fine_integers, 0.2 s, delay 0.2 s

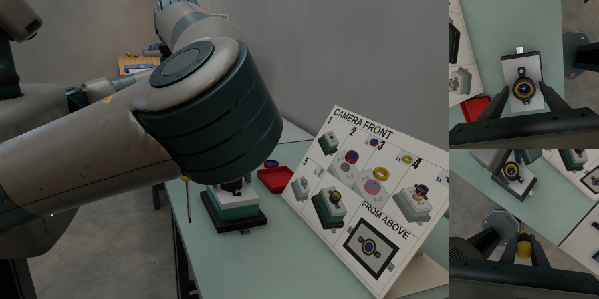R 397 -44 238, 0 0 -100, 68 -74 0, 29. L 497 157 93, 1 0 -100, -97 -26 -1, 82. Base. Camera 449 -659 511, 3 93 -37, 100 -4 -1
39671,-4420,23790,-29232,-11403,-8,2896,49659,15673,9344,-24872,19123,-48,8152,0,0,0

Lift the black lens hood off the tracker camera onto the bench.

39672,-4433,23812,-29236,-11406,-8,1953,49652,15628,9069,-24870,19130,-52,8152,10,-3,4
